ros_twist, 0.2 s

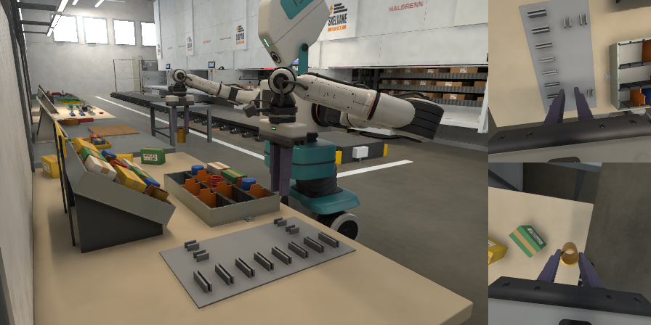R 342 -587 993, 0 -1 -100, -99 -12 0, 43. L 337 372 987, 0 0 -100, 12 -99 0, 24. Base. Camera 747 1058 1259, -40 -88 -25, -91 41 1

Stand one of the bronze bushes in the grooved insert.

right_twist: {linear: {x: 0.018, y: 0.231, z: 0.032}, angular: {x: 0.00, y: 0.00, z: 0.00}}
right_gripper: {position: 0.033}
left_twist: {linear: {x: 0.000, y: 0.000, z: 0.000}, angular: {x: 0.00, y: 0.00, z: 0.00}}
left_gripper: {position: 0.024}
cmd_vel: {linear: {x: 0.000, y: 0.000}, angular: {z: 0.00}}
